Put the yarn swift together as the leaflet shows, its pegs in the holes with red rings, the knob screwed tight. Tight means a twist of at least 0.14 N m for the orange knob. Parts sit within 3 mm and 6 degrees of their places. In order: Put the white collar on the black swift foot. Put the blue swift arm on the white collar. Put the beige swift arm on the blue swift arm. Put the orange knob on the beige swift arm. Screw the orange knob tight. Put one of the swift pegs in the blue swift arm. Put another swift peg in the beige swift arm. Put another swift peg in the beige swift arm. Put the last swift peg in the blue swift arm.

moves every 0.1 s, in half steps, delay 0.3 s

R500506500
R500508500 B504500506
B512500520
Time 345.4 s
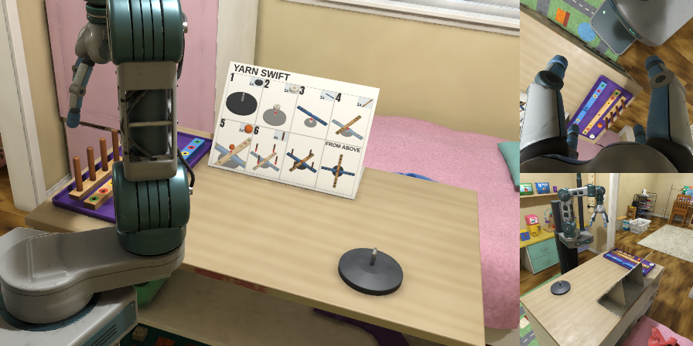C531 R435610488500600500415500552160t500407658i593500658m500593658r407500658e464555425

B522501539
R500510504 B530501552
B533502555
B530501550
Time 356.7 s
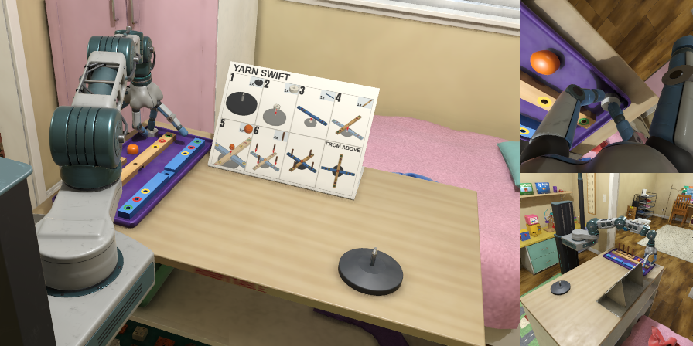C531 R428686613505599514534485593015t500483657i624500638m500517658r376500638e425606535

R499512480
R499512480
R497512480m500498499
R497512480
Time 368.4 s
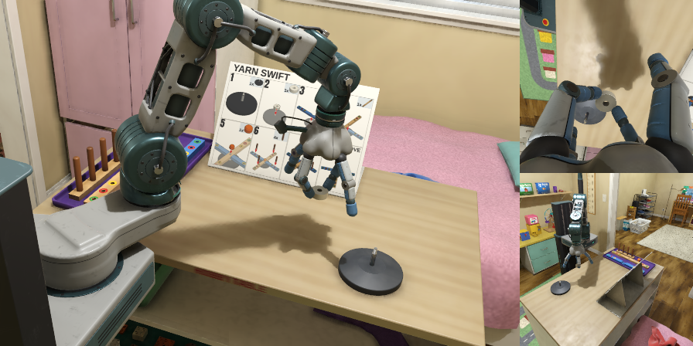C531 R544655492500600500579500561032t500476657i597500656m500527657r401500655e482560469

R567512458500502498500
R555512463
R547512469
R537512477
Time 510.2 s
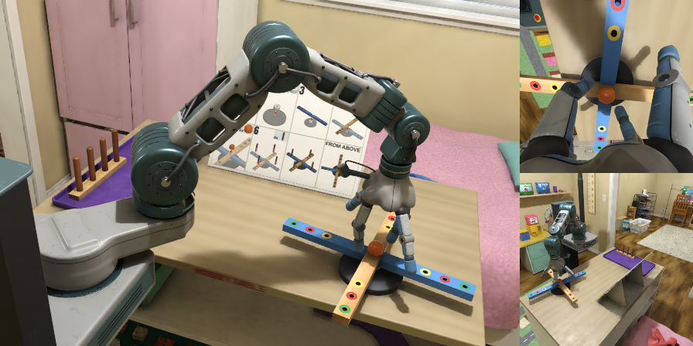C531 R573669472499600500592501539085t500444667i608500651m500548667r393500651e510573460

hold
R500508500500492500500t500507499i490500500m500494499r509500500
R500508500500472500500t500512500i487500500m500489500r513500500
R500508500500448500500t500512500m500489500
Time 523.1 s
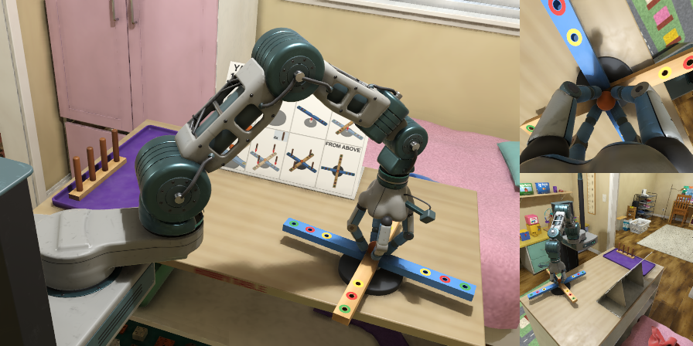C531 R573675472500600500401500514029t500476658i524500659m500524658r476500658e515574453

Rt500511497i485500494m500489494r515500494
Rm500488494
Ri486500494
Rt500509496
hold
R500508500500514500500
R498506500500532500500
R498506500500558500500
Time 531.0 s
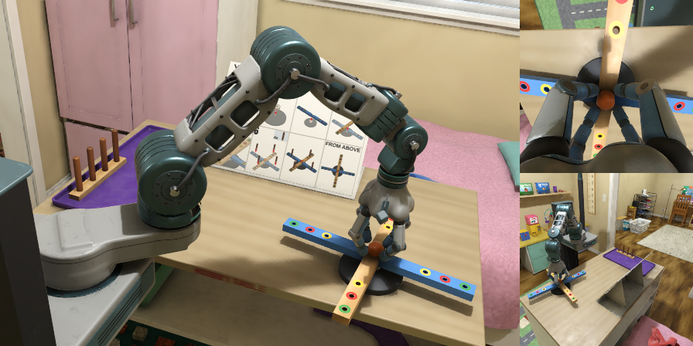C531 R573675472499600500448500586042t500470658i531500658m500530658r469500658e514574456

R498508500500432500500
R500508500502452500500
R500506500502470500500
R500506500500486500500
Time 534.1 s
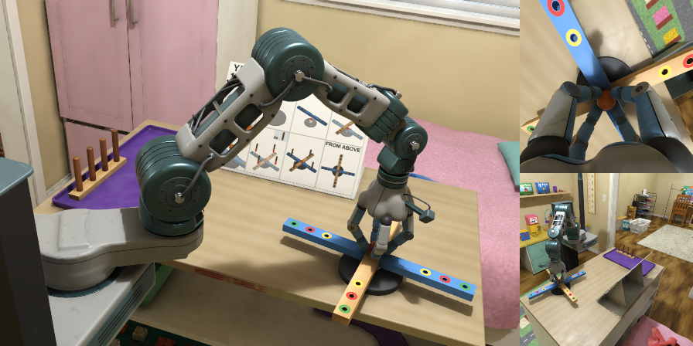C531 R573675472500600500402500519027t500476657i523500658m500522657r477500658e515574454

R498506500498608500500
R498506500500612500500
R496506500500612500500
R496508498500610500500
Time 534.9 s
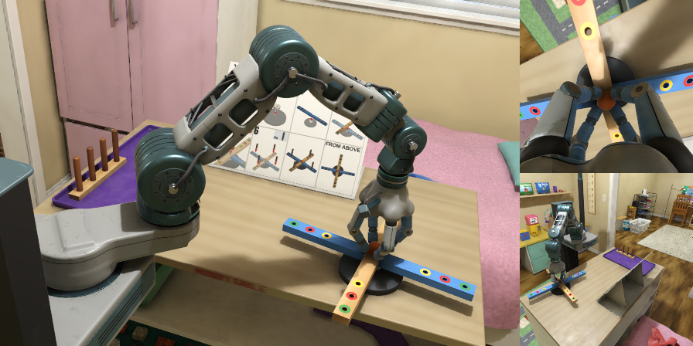C531 R573675473500600500503500600027t500477657i523500657m500523657r477500658e513574458

R496506498498610500500
R496506498500610500500
R496506498500612500500
R496506498500612500500
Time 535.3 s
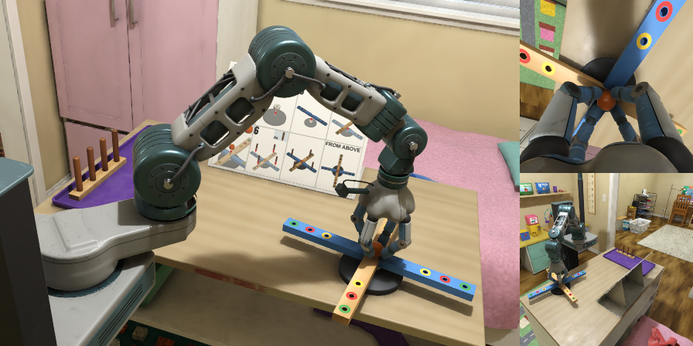C531 R573675472500600500575500566027t500477657i523500658m500523657r477500658e512575460

R496506498500612500500
R498508498500612500500
R498508498498612500500
R500508498498612500500
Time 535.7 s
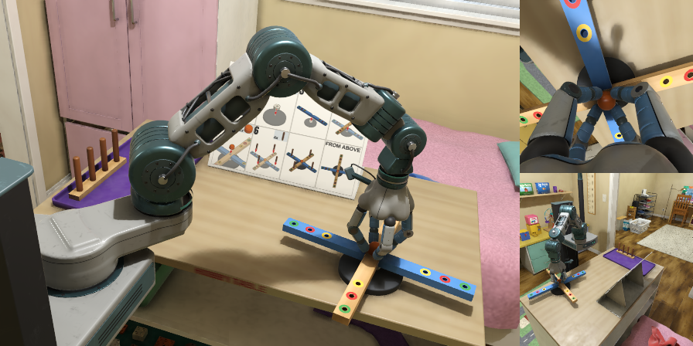C531 R573675472500600500600500490027t500478657i523500658m500524657r477500658e511575462

R500508498500612500500
R500506498500612500500t500505498m500486494
R500506498500612500500
R500506496498612500500m500484494
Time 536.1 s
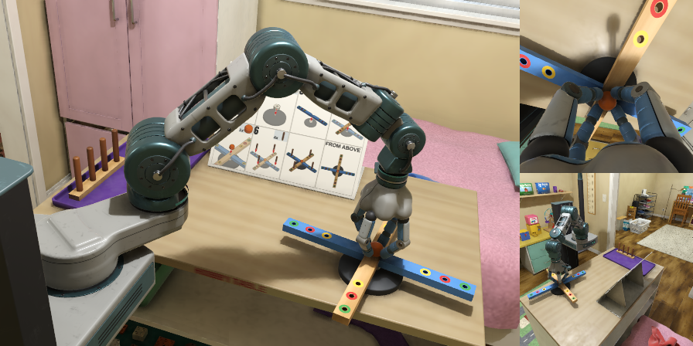C531 R573675473499600499561500421027t500479657i523500658m500525658r478500657e510577464

R500506496498612500500
R500506496498608498500
R498508498500598498500t500508497m500488495r511500495
R500508498500582500500
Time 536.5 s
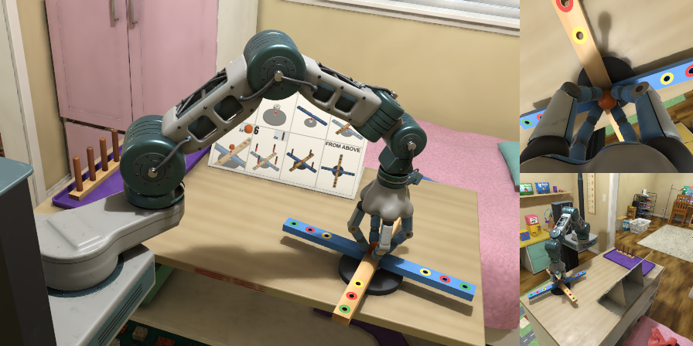C531 R573675473499600500484500401027t500478657i524500658m500523657r478500657e510578465

R500508498500564500500m500490495
R500508498498538500500
R500502500500484500500
hold
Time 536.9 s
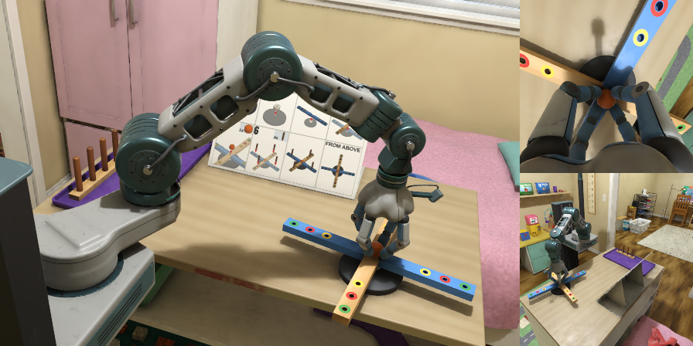C531 R573675472499600500423499436027t500475658i524500658m500521657r478500657e509579465

hold
hold
hold
R500504500500504500500
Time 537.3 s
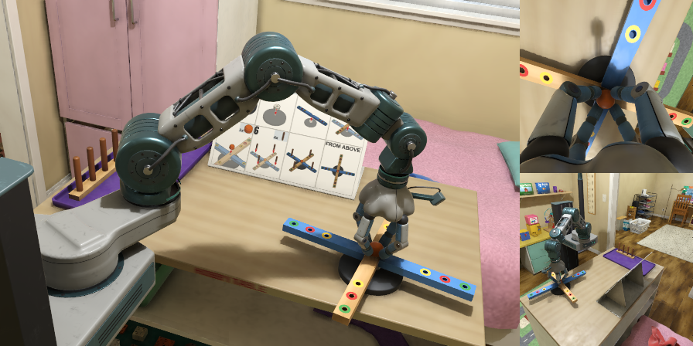C531 R573675472499600500421499439027t500475658i523500658m500521657r478500658e509579465

R500506500500510500500
R500506500500514500500
R500506500500514500500t500510496i486499494m501491496r512499495
R500508500500512500500i486499494m501491496r512499495
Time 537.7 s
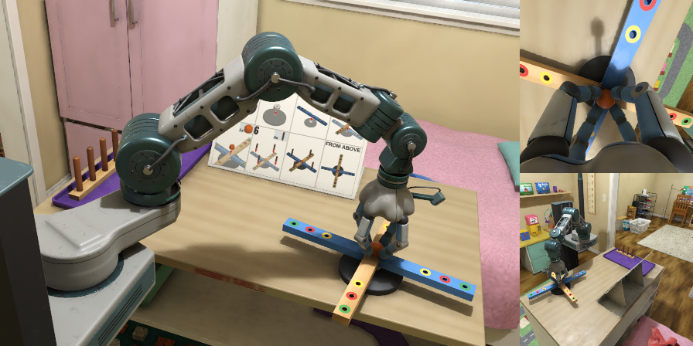C531 R573675472499600500420499440027t500475658i523500658m500521657r478500658e509579465

R500508500500510500500i486498494m501491496r512498495
Ri486498494m501491496r512498495
Ri486498494m501490496r512498495
Ri486498494m501490496r512498495
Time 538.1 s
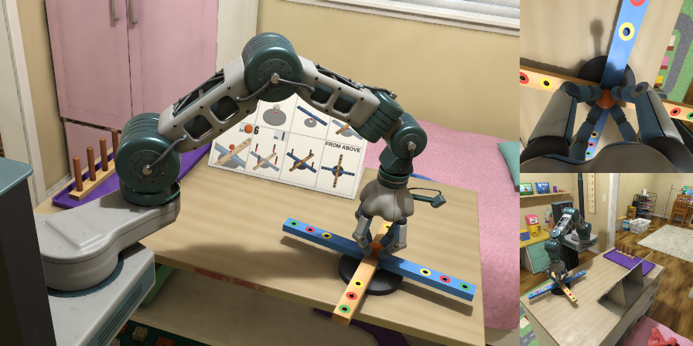C531 R573675472499600500415499448027t500475658i523500658m500521657r478500658e509579465

Ri486498494m501490496r512498495
Ri486498493m501490495r512498494
Ri486498493m501490495r512498494
Ri486498494m501490496r512498495
R500506498500504500500i486498494m501491496r512498495
R500506498500508500500i486498494m501491496r512498495
R500506498500510500500i486497494m501491496r512497495
R500506498500508500500i486497494m501491496r512497495
Ri486497494m501491496r513497494
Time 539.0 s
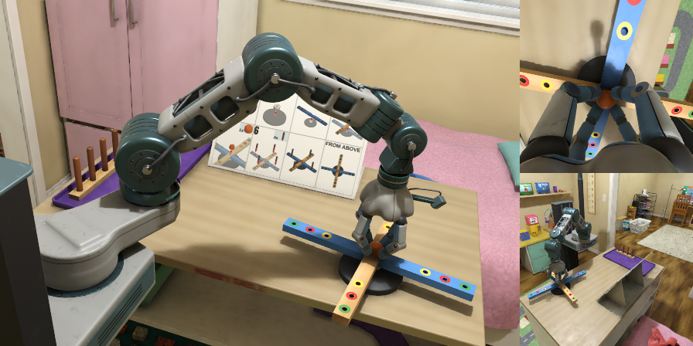C531 R573675472499600500413499450027t500476658i523500658m500522657r477500658e509580465

Ri487497494m501491496r513497494
Ri487497494m501491496r513497494
Ri487497494m501491496r513497494
Ri487497494m501491496r513497494
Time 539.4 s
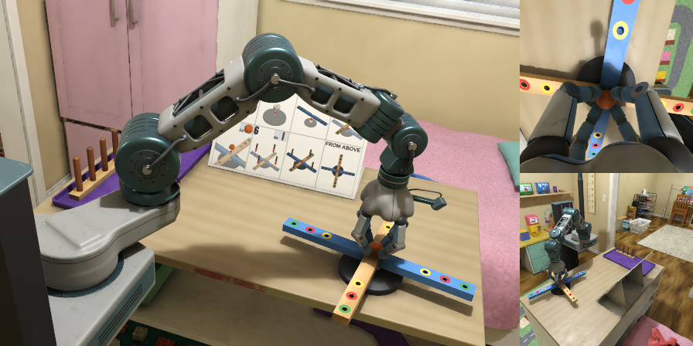C531 R573675472499600500411499454026t500476658i522500658m500522657r477500658e509580465

Ri487497494m501491496r513497494
Ri487497494r513497494
Ri487497494r513497494
Ri487497494r513497494
Ri487497494r513497494
Rt500510496i487497494r513497494
Ri487497494r513497494
Ri487497494r513497494
Ri487497494m500492497r513497494
Ri487497494r513497494
Ri487497494r513497494
Ri487497494r513497494
R498506498i487497494r513497494
Ri487497494r513497494
Ri487497494r513497494
Ri487497494r513497494
Ri487497494r513497494
Ri487496494r513496494
Ri487496494r513496494
Ri487496494r513496494
Ri487496494r513496494
Ri487496494r513496494
Rt500515493i480496490m500485493r520496490
Rt500517492i477496488m500481491r523496488
Rt500517491i477496487m500481490r523496487
Ri477496487r523496487
Rt500516492i477496488r523496488
Ri477496488r523496488
R498506498500504500500i477496488m500482491r523496488
R498506500500506500500i477496488r523496488
R498506500500508500500i477495488r523495488
R498506500500508500500i477495488r523495488
R498506500500508500500i477495488r523495488
R498506500500508500500i477495488r523495488
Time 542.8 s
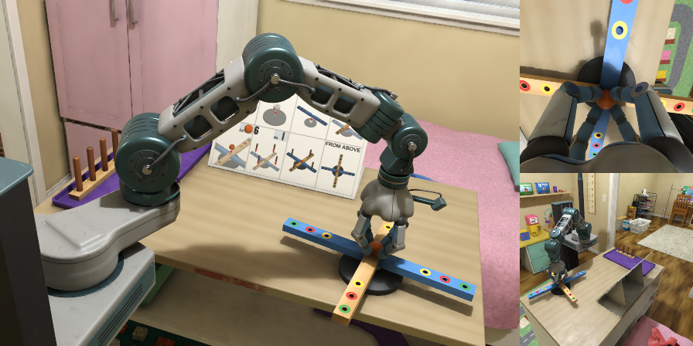C531 R573675472499600500410499456026t500477657i522500657m500521657r478500657e509580465

Ri477495488r523495488
Ri477495488r523495488
Ri477495488r523495488
Ri477495488r523495488
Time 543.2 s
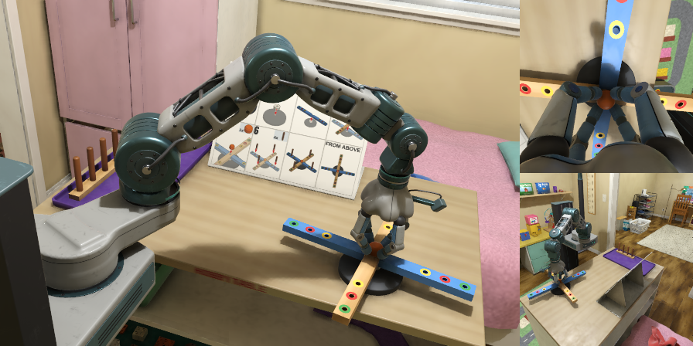C531 R573675472499600500409499459026t500477657i522500657m500521657r478500657e509580465

Ri477495488r523495488
Ri477495487r523495487
Ri477495487r523495487
Ri477495487r523495487
Ri477495487r523495487
Ri477495488r523495488
Ri477495488r523495488
Ri477495488r523495488
Ri477495488r523495488
Ri477495488r523495488
Ri477495488r523495488
Ri477495488r523495488
Ri477495488r523495488
Rt500509496i487497494m500490496r513497494
Rt500501500i499500500m500499500r501500500
Rt500498500i502500500m500502500r498500500
Rt500496500i504500500m500504500r496500500
Rt500493499i508500499m500508499r492500499
Rt500493499m500508499r492500499
Rt500496500i505500500m500506500r495500500
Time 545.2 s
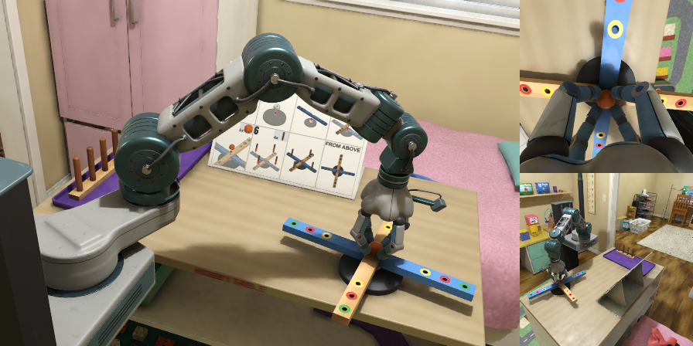C531 R573675472499600500408499460030t500474658i525500658m500523658r476500658e509580465

hold
hold
Rt500501500
R500506500
R500500500
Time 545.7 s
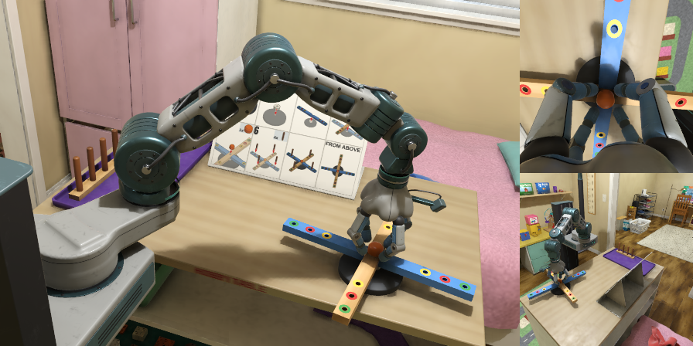C531 R573675472499600500408499461044t500468657i532500658m500531657r468500657e509580465

R502492500
R500480500
R498480500
R498492500
hold
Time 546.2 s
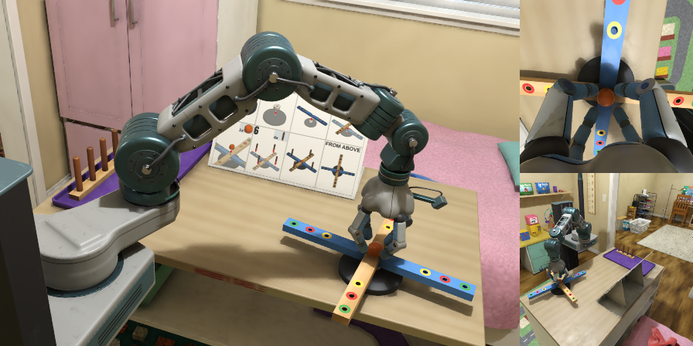C531 R573672472499600500408499461044t500468657i532500658m500531657r468500657e509579465

hold
hold
hold
R498506502498498498500t500501499i498500499m500499499r502500499
R496502504498494496500t500506498i490500497m500491497r510500497
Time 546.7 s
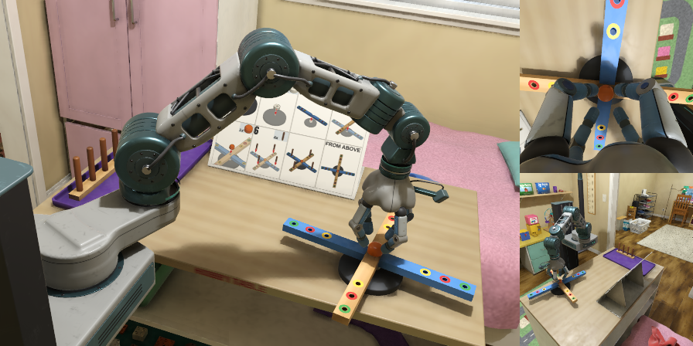C531 R573669472499600500408499461044t500469657i532500658m500531657r468500657e507578465

R494498506500488498500t500502499i496500499m500497499r503500499
R492496504500484500500t500506498i490500496m500490497r510500496
R490490506500478500500t500500502i501500502m500501502r499500502
R484484512500472500500t500501500i496500499m500497499r504500499
R480482515500466500500t500499502i504500503m500504503r496500503
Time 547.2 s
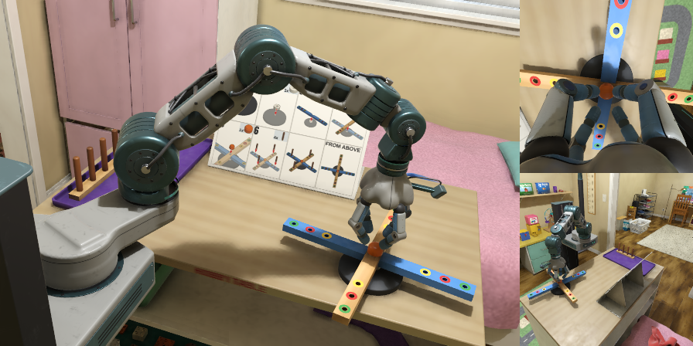C531 R572668473500600500410500456035t500472656i526500656m500526655r474500656e506576466

R476484515500464500500t500503499i495500499m500495499r505500499
R472488517500462500500t500499501i503500502m500503502r497500502
R465492521500462500500i503500501
R461494521498464502500t500498501r496500501
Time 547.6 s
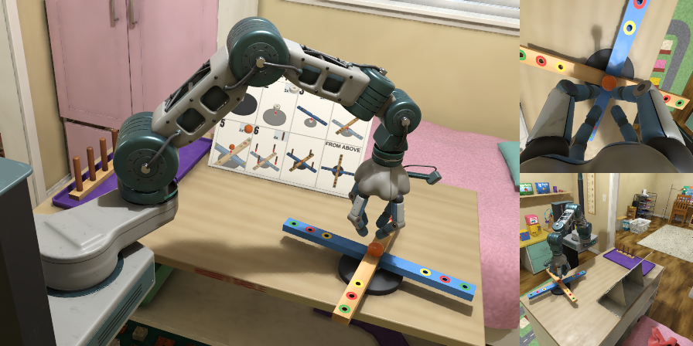C531 R569664475501600500421500439032t500473657i524500656m500525656r476500656e502573467

R457496523498464502500
R451496525500462500500
R445498527500462500500
R439498526500462500500
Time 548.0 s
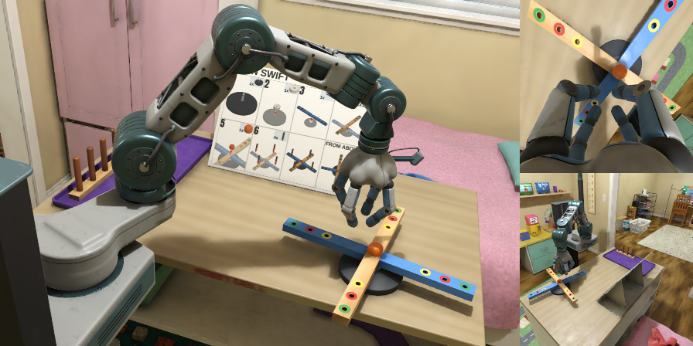C531 R562660479501600500441500420035t500473657i527500657m500527657r474500657e495569469

R437498526498462502500
R435496526498464500500
R433496528500464500500
R431500532500462500500
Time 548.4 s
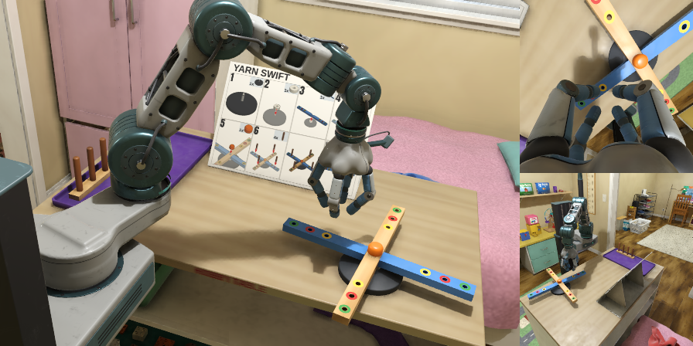C531 R550658485501600500466500406036t500472657i527500658m500527658r473500657e485564471

R429504534498462500500
R429506538498462502500
R433504540498464502500
R437502538500464500500
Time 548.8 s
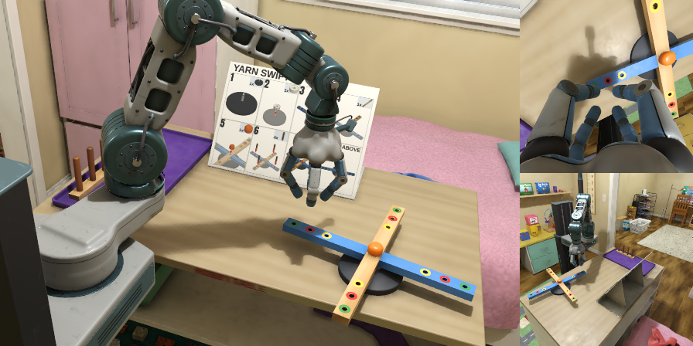C531 R536655491502600500493500400036t500472657i527500658m500527658r473500657e473560473

R439500536500462500500
R437500538500462500500
R437502540500462500500
R437502540500462500500
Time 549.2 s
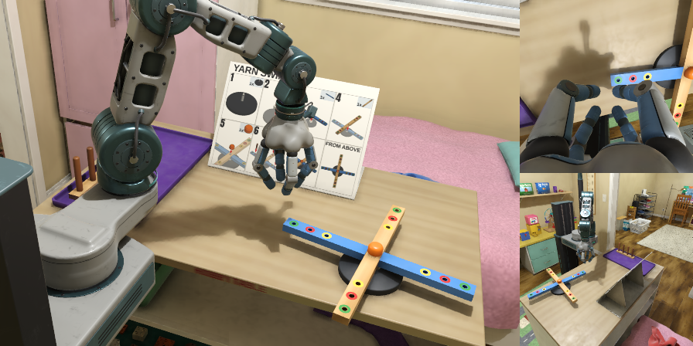C531 R522655500503600499521499402036t500472657i527500658m500527658r473500657e461557474

R437502536500464500500
R435504536500464500500
R433506538500462500500
R431508540500462500500
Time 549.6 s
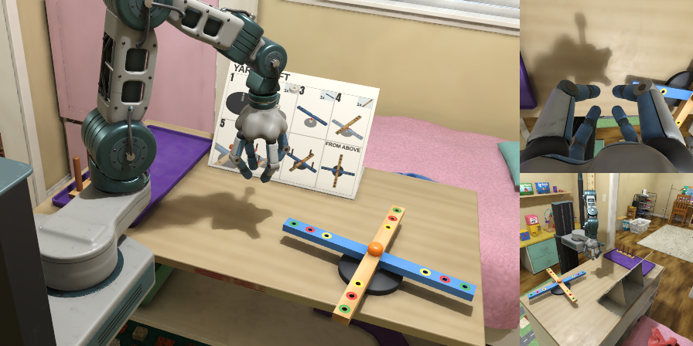C531 R508653508503600500548498412036t500472657i527500658m500527658r473500657e451556474

R431508540500462500500
R429506544500462500500
R427502546500462500500
R425502546500464500500
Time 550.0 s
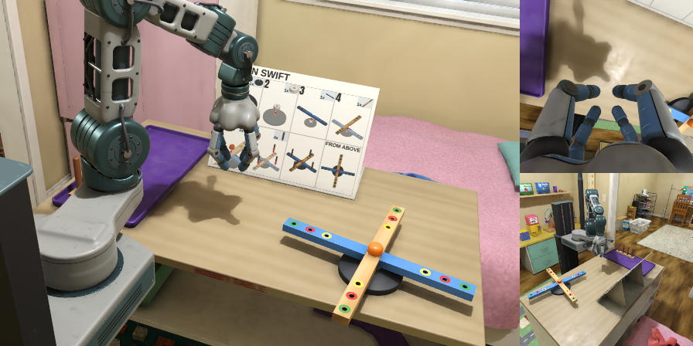C531 R494653516504600501571498429036t500472657i527500658m500527658r473500657e443555474

R421504546502464500500
R419508546502462500500
R419510548502462500500
R421510550502462500500
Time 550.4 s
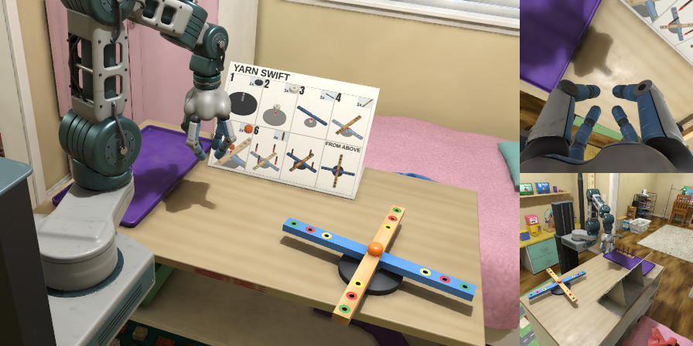C531 R478652526504600502588497452036t500472657i527500658m500527658r473500657e436555474

R421510552502462500500
R419510554502464500500
R419510554502462500500
R418512556504462500500
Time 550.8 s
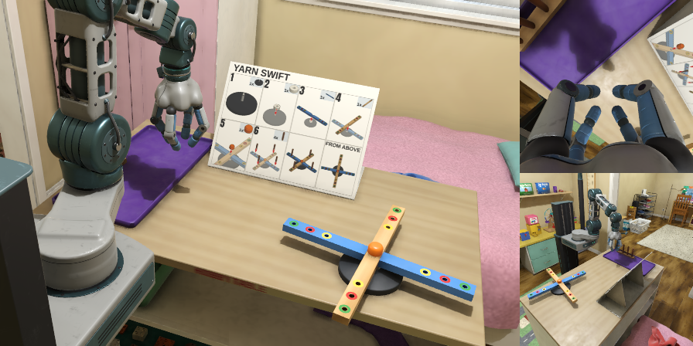C531 R460652537504600504598497478036t500472657i527500658m500527658r473500657e431555476

R416514558504464500500
R414514558502464500500
R416514558502466500500
R425518554502470500500
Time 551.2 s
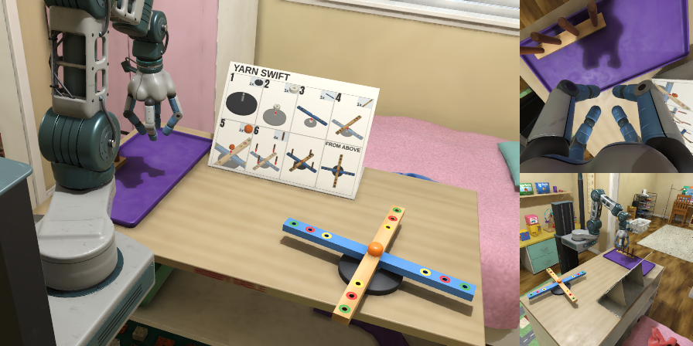C531 R443653549503600506600497506036t500472657i527500658m500527658r473500657e427556482

R435522550502474500500
R449528541502480502500
R463532529502486502500
R475526519502492500500
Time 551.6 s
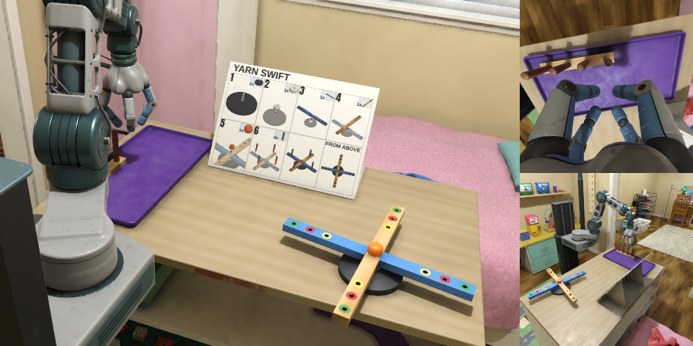C531 R425654561501600507595496531036t500472657i527500658m500527658r473500657e422559491

R486518512502496500500
R494512506
hold
hold
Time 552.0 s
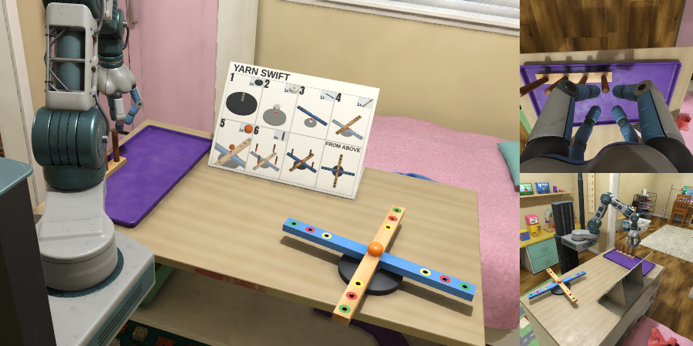C531 R416659568500600508591496542036t500472657i528500658m500527658r473500657e419562498

hold
hold
R502508498
hold
R502508500
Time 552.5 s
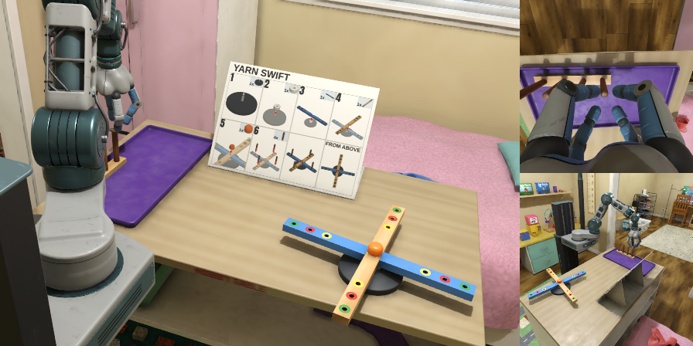C531 R415659569500600509591496542036t500472657i528500658m500527658r473500657e419562499

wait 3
R498512498
R494518498
R492526500
R492532502
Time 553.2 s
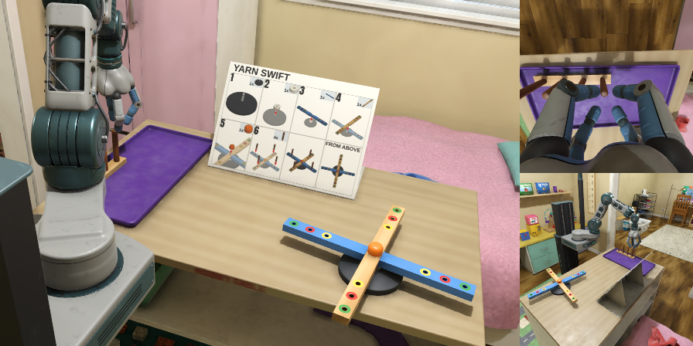C531 R416659569500600509591496542036t500472657i528500658m500527658r473500657e419562499

R496534502498498500500
R498534500
R498536502
R498536502
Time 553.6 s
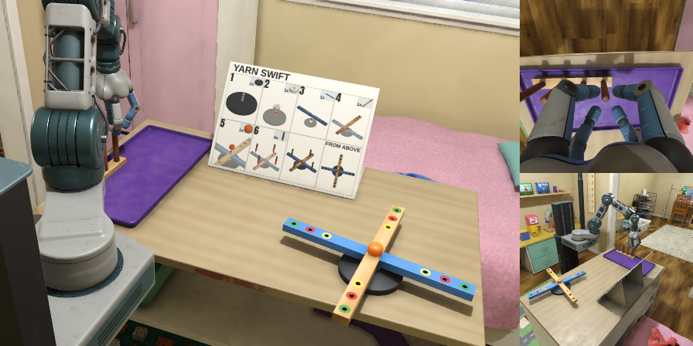C531 R414663569500600509591496542036t500472657i528500658m500527658r473500657e418563500

R498530502
R498522500
R500514500
R500510500
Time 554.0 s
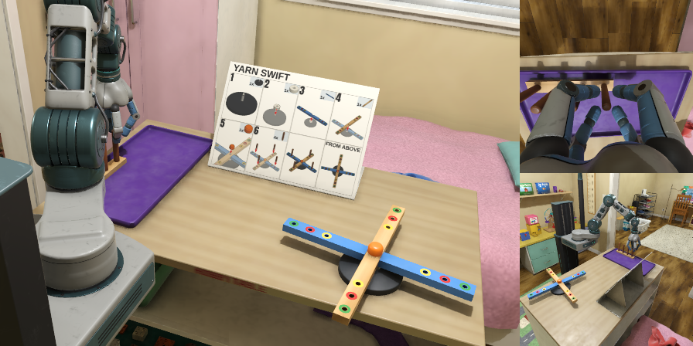C531 R414669569500600508590497543036t500472657i528500658m500527658r473500657e418565504

hold
hold
R504508498
R506508498502500502500
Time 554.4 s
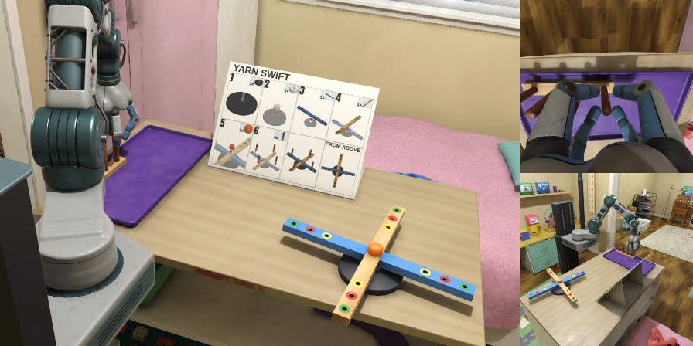C531 R414671569500600508590497543036t500472657i528500658m500527658r473500657e418566505

R506508500
R504508500
R502510500
hold
hold
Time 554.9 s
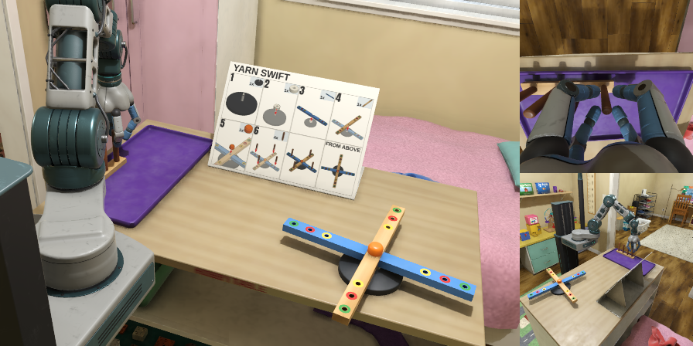C531 R414671569499600509590497543036t500472657i528500658m500527658r473500657e418565504

hold
Rt500505500i495500500m500495500r505500500
hold
Rt500505500i495500500m500495500
Rt500505500i495500500m500495500r505500500
